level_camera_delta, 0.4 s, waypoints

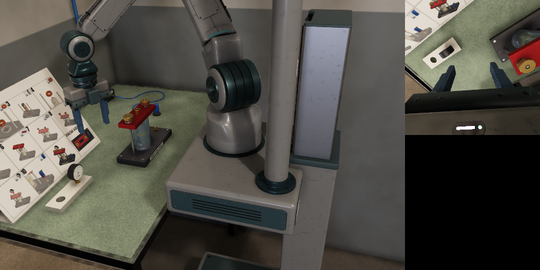R -329 495 931, 0 100 -1, 72 1 69, 68. Base. Camera 671, -2 50 86, 100 5 0

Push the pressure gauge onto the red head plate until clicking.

R443535454500449501500 B500500500
